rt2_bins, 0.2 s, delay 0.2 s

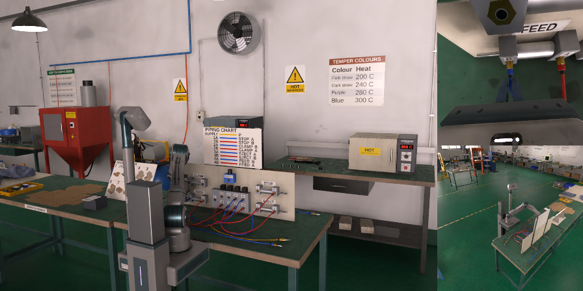R 610 330 885, 48 -1 -88, 0 -100 0, 8. Base. Camera -1318 -1060 1625, 86 49 -16, 50 -87 -3

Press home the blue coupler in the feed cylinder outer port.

0 125 130 127 129 128 128 255 128 128 127
